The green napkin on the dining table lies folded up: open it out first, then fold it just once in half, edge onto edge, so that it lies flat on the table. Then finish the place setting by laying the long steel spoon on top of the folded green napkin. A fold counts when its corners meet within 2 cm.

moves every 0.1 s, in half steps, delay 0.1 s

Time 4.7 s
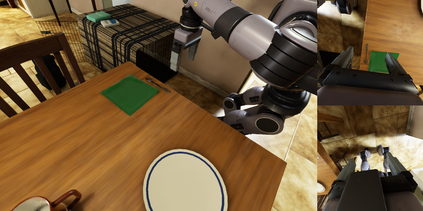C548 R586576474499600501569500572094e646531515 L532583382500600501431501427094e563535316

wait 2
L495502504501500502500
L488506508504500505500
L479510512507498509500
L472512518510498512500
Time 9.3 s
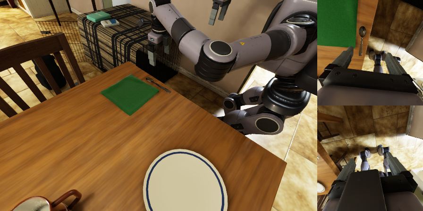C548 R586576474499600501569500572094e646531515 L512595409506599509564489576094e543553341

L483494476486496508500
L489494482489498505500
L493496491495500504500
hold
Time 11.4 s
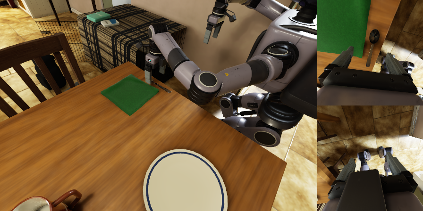C548 R586601474499600501569500572094e646555515 L508618404500600500563500578094e543577342

hold
hold
L502508499500500500460
L504514501500500500460
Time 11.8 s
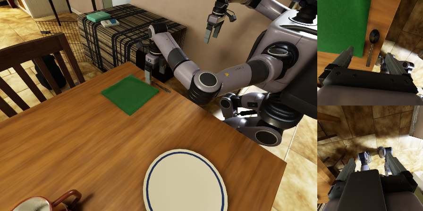C548 R586601474499600501569500572094e646555514 L508618404500600500563500578094e543577342

L506520500500500500460
L506524500
L506526500
L506526500500500500460
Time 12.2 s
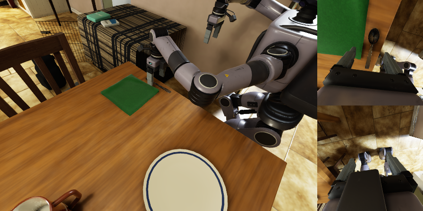C548 R586601474499600501569500572094e646555514 L509622404500600500563500578065e543578341

L506522500500500500475
L504516501
hold
hold
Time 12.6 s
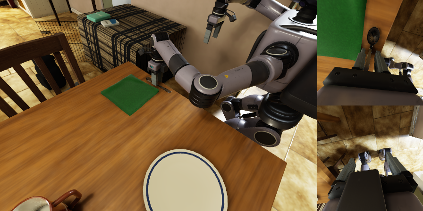C548 R586601474499600501569500572094e646555514 L510626404500600500563500578028e544579340

hold
L500502500
L500508500
L500512500
L500512500
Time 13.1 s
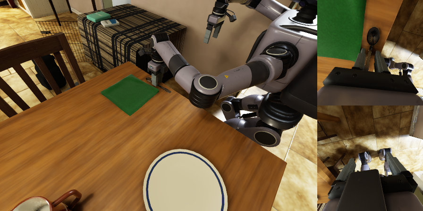C548 R586601474499600501569500572094e646555514 L510627405500600500563500578028e544579340

L500512500
L500512500
L500512500
L500512500
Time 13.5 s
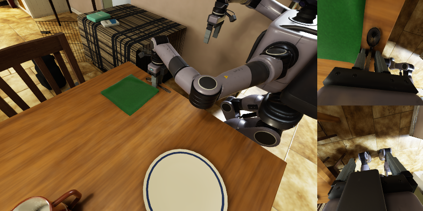C548 R586601474499600501569500572094e646555514 L510630404500600500563500578028e544580340

L500500500
hold
hold
hold
hold
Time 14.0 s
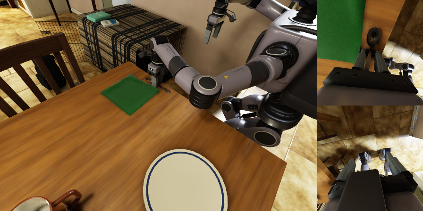C548 R586601474499600501569500572094e646555514 L510630404500600500563500578028e544580340

hold
L500500500500500500472
hold
hold
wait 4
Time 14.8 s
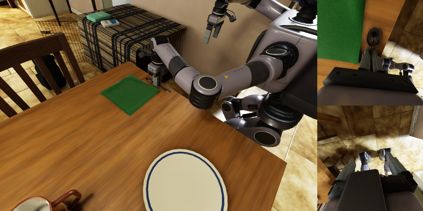C548 R586601474499600501569500572094e646555514 L510630404500600500563500578010e544580340

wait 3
L500474500
L501448498
L510436485500494500500
L518444470499488498500
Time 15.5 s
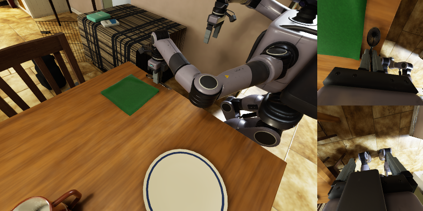C548 R586601474499600501569500572094e646555514 L511623404500600500563500578010e544579340

L525462457499478498500
L530482452499468498500
L534494445500464500500
L537498440500464500500
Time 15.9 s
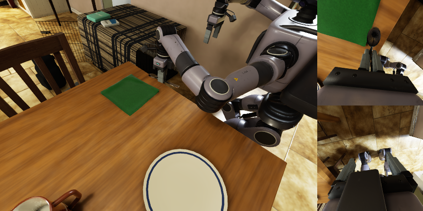C548 R586601474500600501569500572094e646555514 L516616395500600500547500588010e547575333

L541500439499464498500
L539500439499464498500
L538500437499464498500
L538500437500464500500
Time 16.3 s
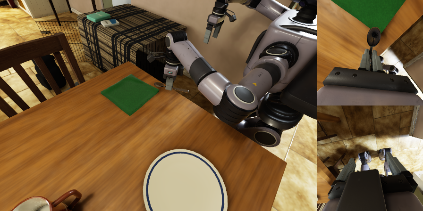C548 R586601474500600501569500572094e646555514 L524616382500600500523500597010e557571320

L538500437500464500500
L539500439499464498500e564480455
L538500437499464498500e569482458
L538500437500464500500e576480460
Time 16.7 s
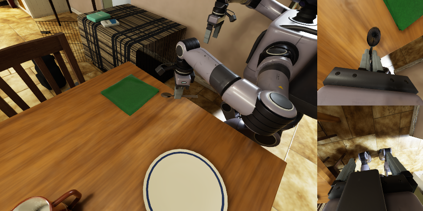C548 R586601474500600501569500572094e646555514 L532616369500600500496500600010e570566309

L538500437500464500500e578480466
L539500439500464500500e577484472
L539500439499464498500e578484476
L538500437499464498500e581488479
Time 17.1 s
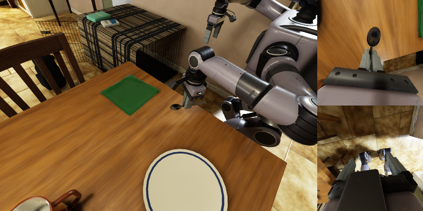C548 R586601474500600501569500572094e646555514 L541616356500600500470500595010e587562302

L538500437500464500500
L538500437500464500500
L539500439499464498500
L536502442499464498500
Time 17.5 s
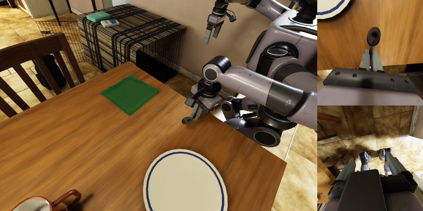C548 R586601474500600501569500572094e646555514 L549616342500600500446500584010e605559298

L531508450500466500500e563502501
L525514457500472500500
L518530468500482500500
L512542478
